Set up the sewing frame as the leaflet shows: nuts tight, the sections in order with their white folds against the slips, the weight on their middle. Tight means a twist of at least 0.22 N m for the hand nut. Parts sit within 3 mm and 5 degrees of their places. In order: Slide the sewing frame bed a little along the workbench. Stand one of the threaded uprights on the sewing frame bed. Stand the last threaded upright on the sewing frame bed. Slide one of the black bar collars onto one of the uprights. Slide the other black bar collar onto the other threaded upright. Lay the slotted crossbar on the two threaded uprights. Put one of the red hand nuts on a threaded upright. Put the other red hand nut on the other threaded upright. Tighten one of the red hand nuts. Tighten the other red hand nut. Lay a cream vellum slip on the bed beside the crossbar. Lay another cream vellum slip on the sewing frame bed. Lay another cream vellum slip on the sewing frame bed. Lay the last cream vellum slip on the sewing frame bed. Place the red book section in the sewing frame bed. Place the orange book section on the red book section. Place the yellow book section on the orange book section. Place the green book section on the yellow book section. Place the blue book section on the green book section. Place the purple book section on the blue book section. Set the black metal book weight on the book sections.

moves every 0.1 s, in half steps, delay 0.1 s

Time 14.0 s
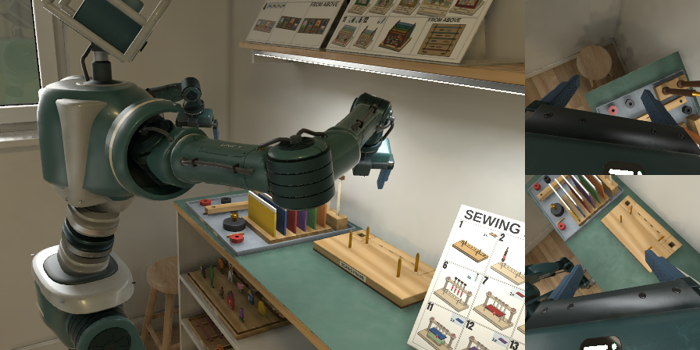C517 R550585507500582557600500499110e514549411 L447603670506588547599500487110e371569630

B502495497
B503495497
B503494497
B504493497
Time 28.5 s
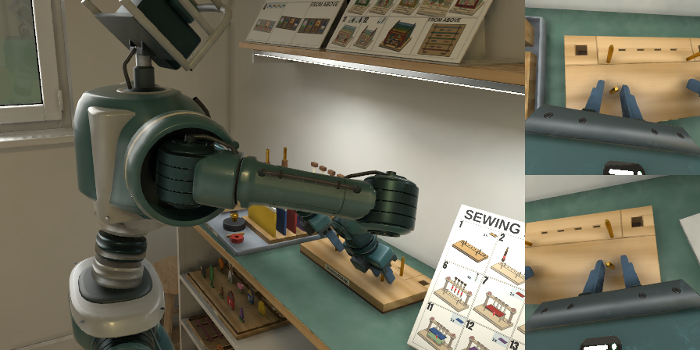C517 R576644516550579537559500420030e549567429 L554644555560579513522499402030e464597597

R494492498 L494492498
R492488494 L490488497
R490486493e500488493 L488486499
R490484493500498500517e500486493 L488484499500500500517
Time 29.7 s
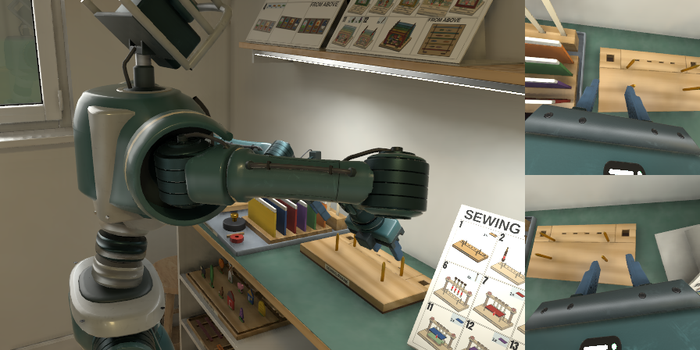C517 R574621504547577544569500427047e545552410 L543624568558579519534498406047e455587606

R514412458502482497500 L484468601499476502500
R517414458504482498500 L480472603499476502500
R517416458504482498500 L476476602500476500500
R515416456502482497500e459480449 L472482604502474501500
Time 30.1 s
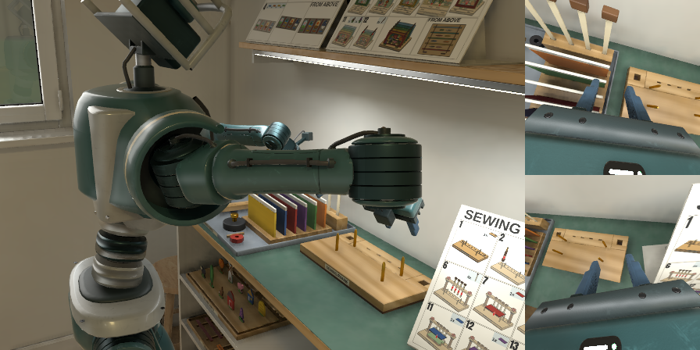C517 R577602495541574552578501438047e537543395 L539617590552580528550497414047e445581612

R514416458502480497500e463488457 L467488600503476500500
R514420458502482497500e466496462 L464492601503476500500
R512426461502484497500 L461494601501476498500
R510442470502486497500 L458498599504478498500
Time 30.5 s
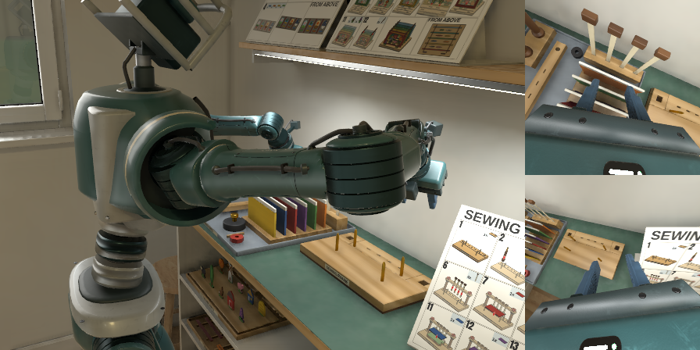C517 R580584485536572560586500449047e529540384 L531614612546580538566498425047e435576615

R507462480501490498500 L455504599504478498500
R504480488 L453510599504478498500e454476505
R502492497 L449512594505478496500
L447512593508478496500
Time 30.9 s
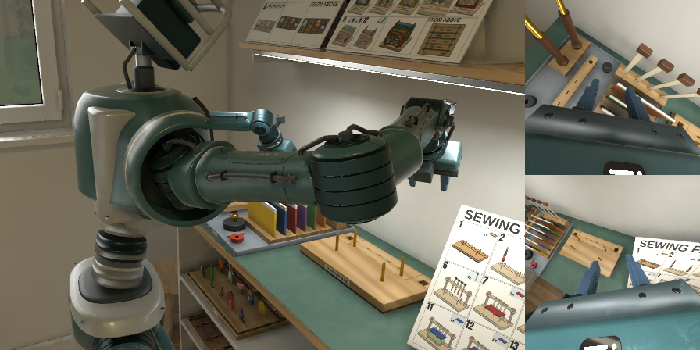C517 R582574480532571563589499455047e526541381 L522615634540578547577499437047e425572616

L447514593508480496500
L448516589507480498500
L451516581507482498500
L462512564505486496500
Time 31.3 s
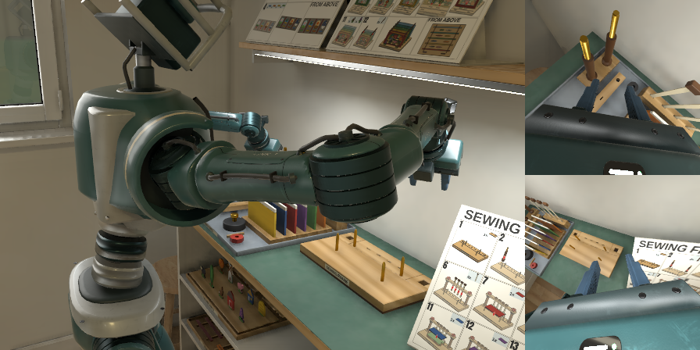C517 R582574480532571563589499455047e526541381 L510618654534575557586499450047e417569616

L476508542504490498500
L486504522503494500500
hold
L499500502
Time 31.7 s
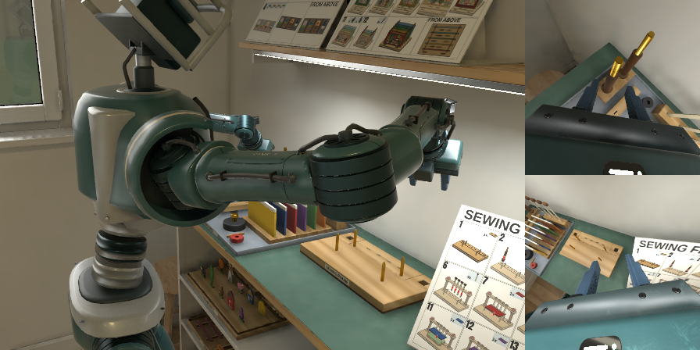C517 R582574480532571563589499455047e526541381 L504620664530572562590499457047e414568616

hold
hold
L505510506
L510522517
L512534527
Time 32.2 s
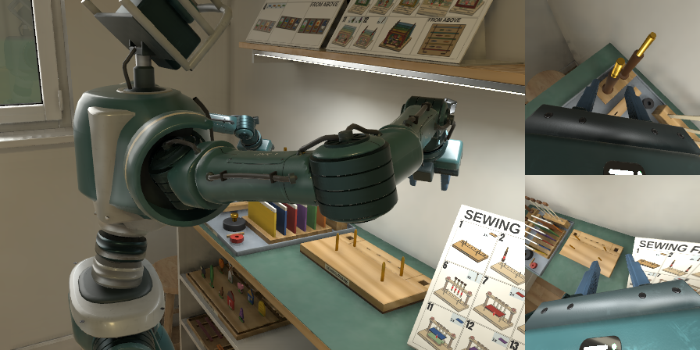C517 R582574480532571563589499455047e526541381 L504621665530572562590499457047e415568616

L516540532
L514536528
L510524520
L504512511
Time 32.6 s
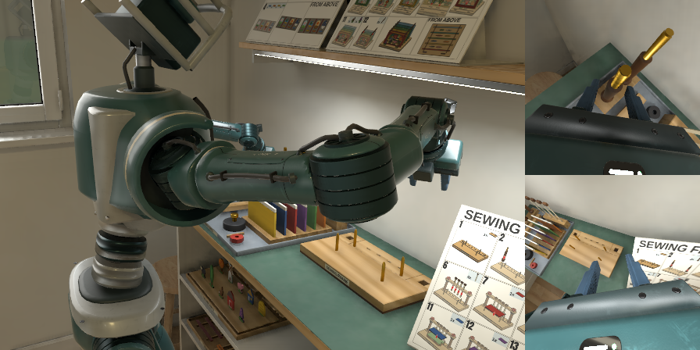C517 R582574480532571563589499455047e526541381 L507628671530572562590499457047e420573616

hold
hold
L500500500500500500460
L500500500500498500460
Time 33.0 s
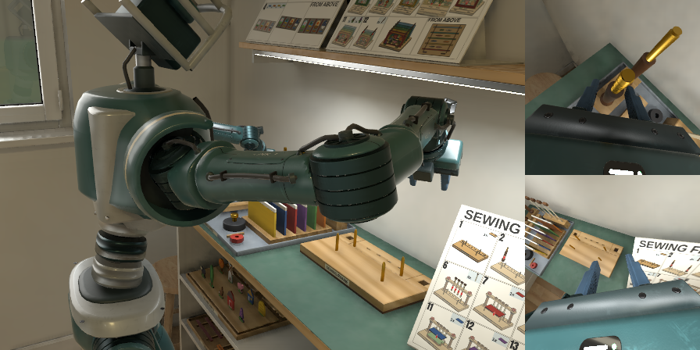C517 R582574480532571563589499455047e526541381 L507630673530572562590500457047e421574616

L500500500500498500460
L500498500500500500464
hold
L500500500
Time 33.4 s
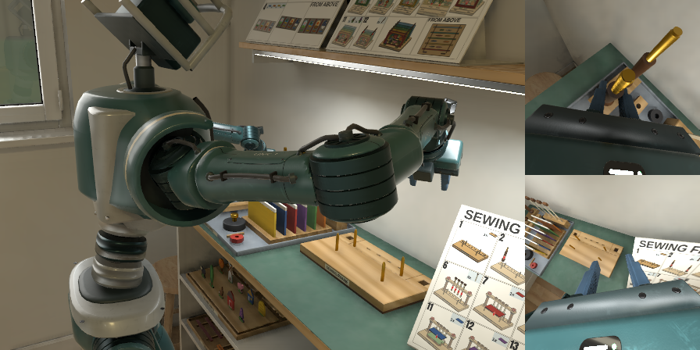C517 R582574480532571563589499455047e526541381 L507630673530572562590500457021e421574616

L500498500
L500492500
L500484500
L500478500
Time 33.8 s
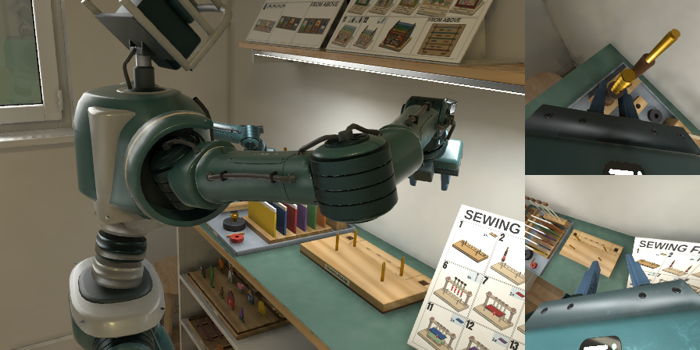C517 R582574480532571563589499455047e526541381 L507629673530572562590500457021e421574616

L500474500
L500476500
L500480500
hold
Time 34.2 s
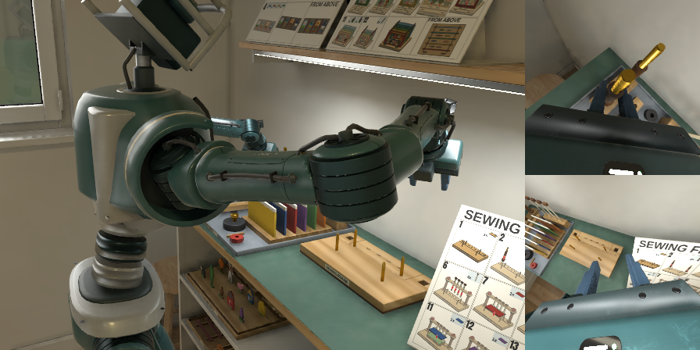C517 R582574480532571563589499455047e526541381 L507624673530572562590500457021e420572616

hold
hold
L502488494500502500500
L506476485500504500500
L515460466500510500500
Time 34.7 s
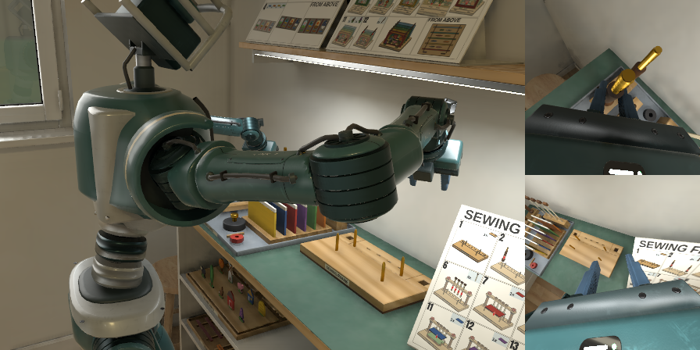C517 R582574480532571563589499455047e526541381 L507623672530572562590500457021e420572616

L524450445500516500500
L531444428500522500500e489480502
L533442422500524500500e496482502
L534444418500524500500e499488502
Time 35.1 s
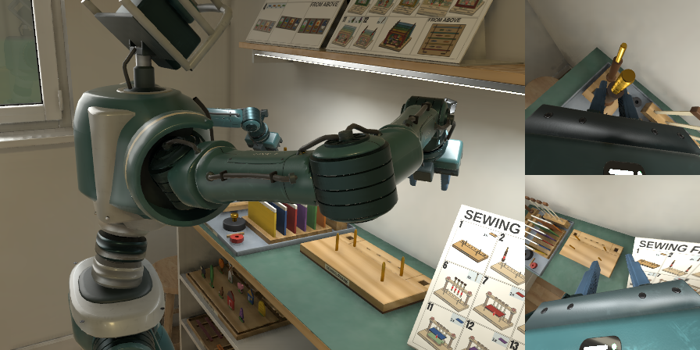C517 R582574480532571563589499455047e526541381 L512612661537572559585500447021e418568616

L537448415500526500500e506492502
L539454412498526499500
L540462407498524499500
L541468403500526500500
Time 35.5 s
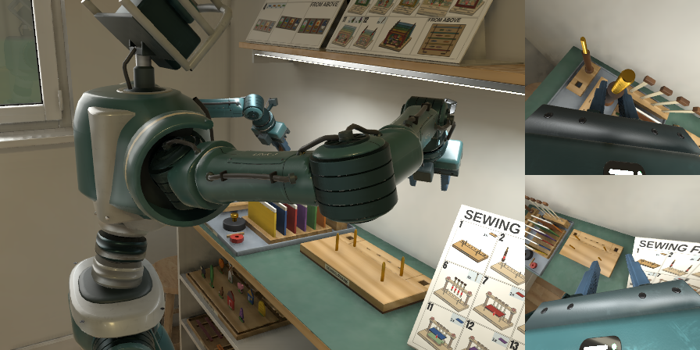C517 R582574480532571563589499455047e526541381 L520601643548572550573499432021e419566617

L542476401500526500500
L543486400500524500500
L545490401500524500500
L545496401500524500500
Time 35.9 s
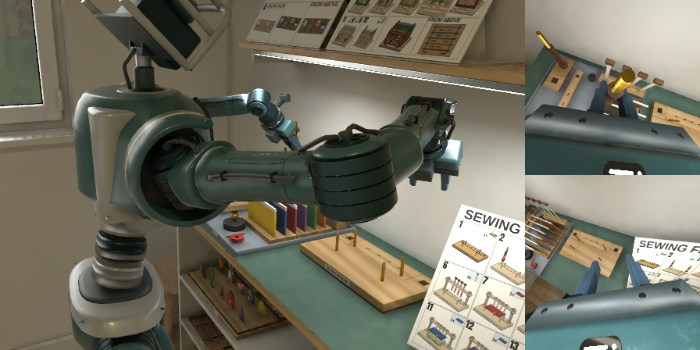C517 R582574480532571563589499455047e526541381 L530596621556572541559500419021e427569617

L545500401500524500500e555510494
L546502402500524500500
L549504405498524499500
L553506407498524499500
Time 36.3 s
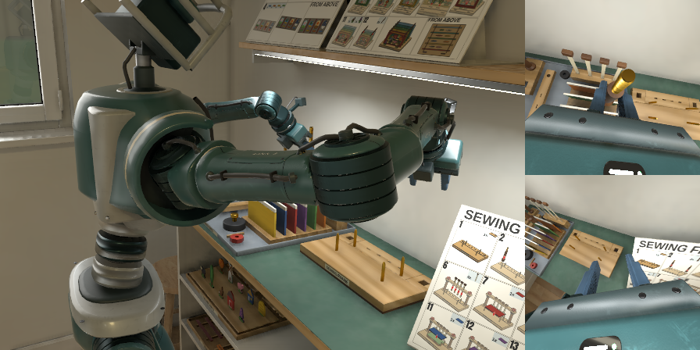C517 R582574480532571563589499455047e526541381 L540595600563572530543500410021e440572616

L555506407500524500500
L557510408500524500500
L559512409500524500500
L562512411501526498500e567508465
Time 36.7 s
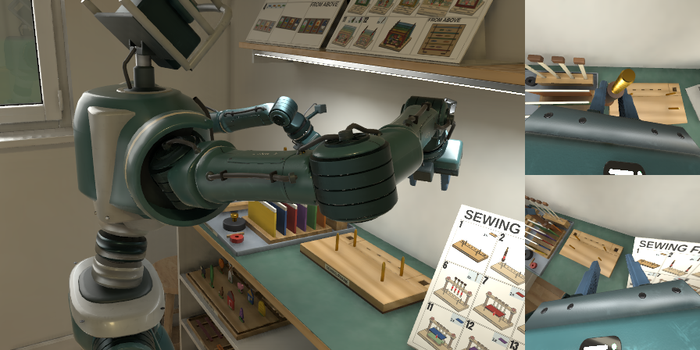C517 R582574480532571563589499455047e526541381 L552597579567572518526499403021e455576610

L562514414501526498500e563506463
L563514417498524499500e563510457
L564516415498524499500e563506453
L565514414500524500500
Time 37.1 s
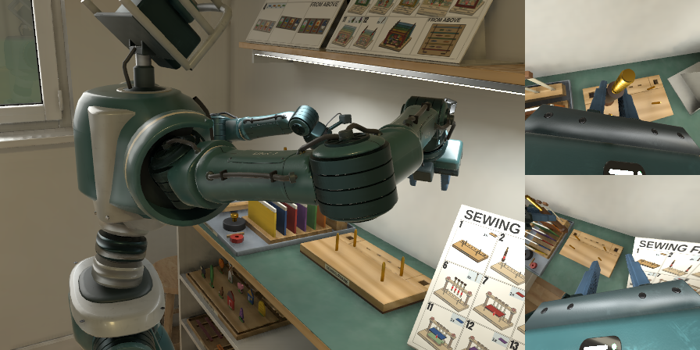C517 R582574480532571563589499455047e526541381 L566600560569572505507500400021e470579602

L563512417500524500500
L563514417498524499500
L564516415498524499500
L564516415500524500500
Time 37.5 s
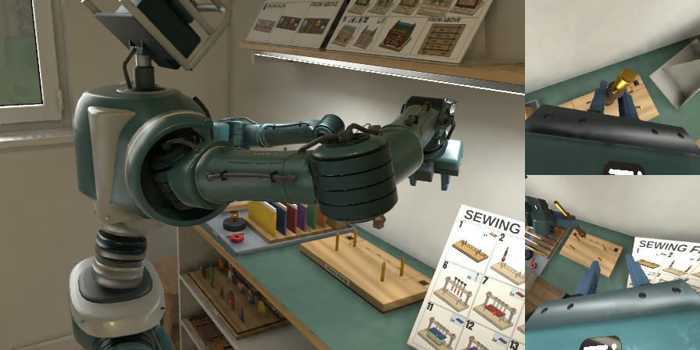C517 R582574480532571563589499455047e526541381 L581603542569572492489499401021e484579589

L562518414501526498500
L558526416500526497500
L552534421498524499500
L537550438500520500500
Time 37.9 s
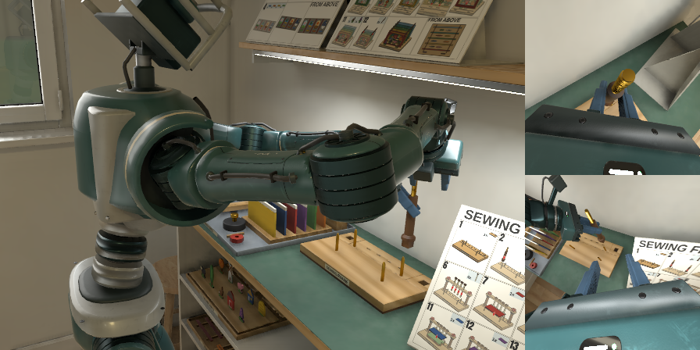C517 R582574480532571563589499455047e526541381 L595608523566572479470500405021e495579573

L523562457500516500500e512512451
L511556478
L504536495500502500500
L499518502500502500500
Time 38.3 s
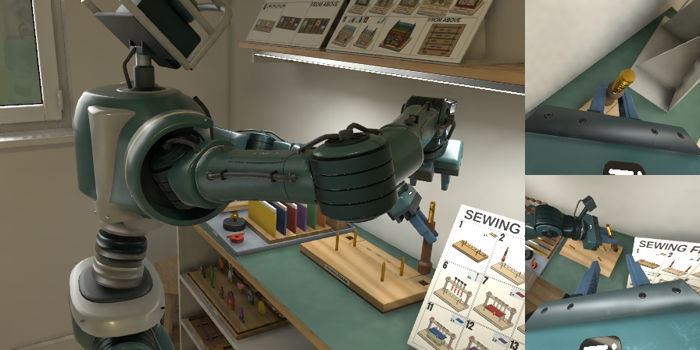C517 R582574480532571563589499455047e526541381 L601619512563572471459499409021e498581561

L500506503
hold
hold
L503502500500498500500
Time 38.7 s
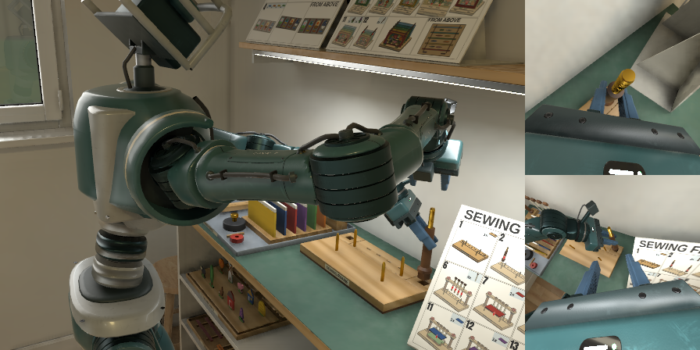C517 R582574480532571563589499455047e526541381 L601622513563572470458500409021e498582561

L504506501
L504506501502498501500
hold
L500506500
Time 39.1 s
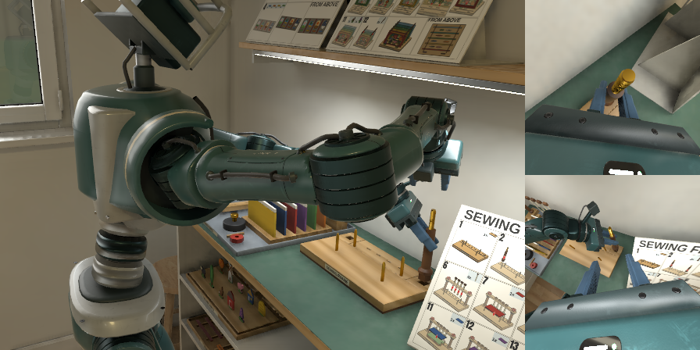C517 R582574480532571563589499455047e526541381 L602623513563572472459500409021e499582559

L499516502
L498524499
L498524499
L500524500
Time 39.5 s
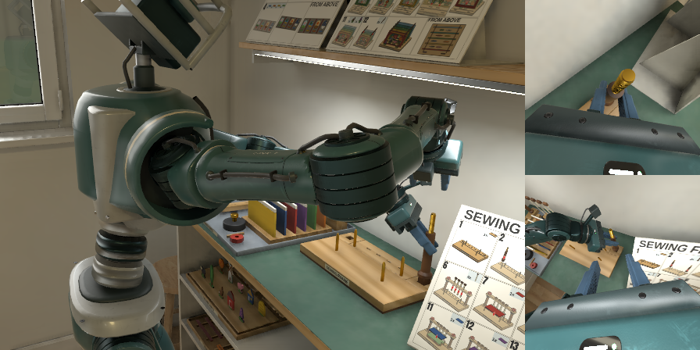C517 R582574480532571563589499455047e526541381 L602626513563572472459500409021e498584559

L500518500
L500510500
hold
hold
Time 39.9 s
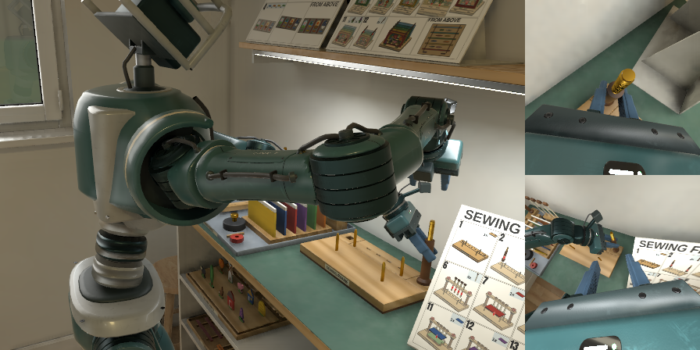C517 R582574480532571563589499455047e526541381 L602629513563572472459500409021e498585558

L500504500500500500526
hold
hold
L500498500
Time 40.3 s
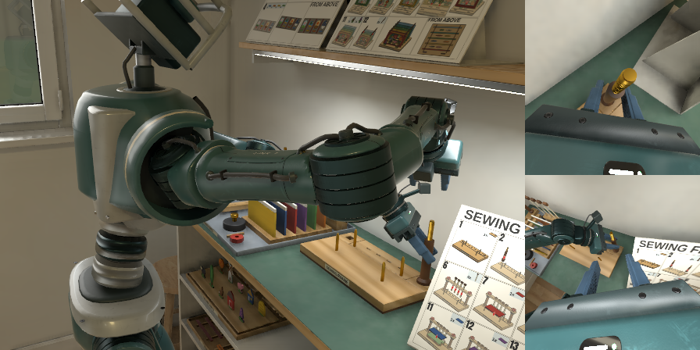C517 R582574480532571563589499455047e526541381 L602630513563572472459500409037e498585558

hold
hold
hold
L496496502
L492490504
